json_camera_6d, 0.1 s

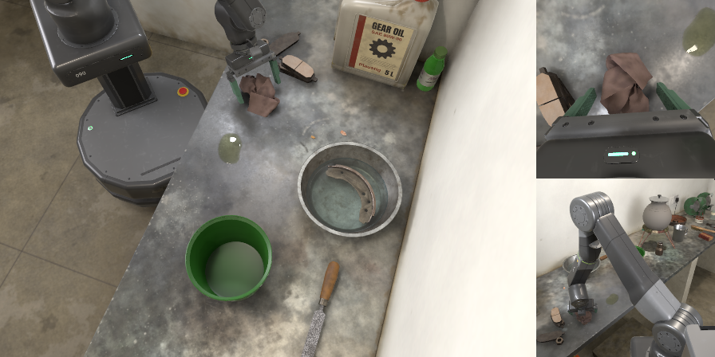R -26 -249 1204, 26 71 66, -85 49 -20, 110. Camera 1738, -3 -42 -91
{"arm": {"position": [-0.026, -0.249, 1.204], "rotation": [0.468, 0.507, -0.724, -0.846, 0.495, -0.200], "gripper": 0.110}}

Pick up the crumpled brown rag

{"arm": {"position": [-0.025, -0.248, 1.204], "rotation": [0.467, 0.505, -0.726, -0.846, 0.495, -0.200], "gripper": 0.110}}
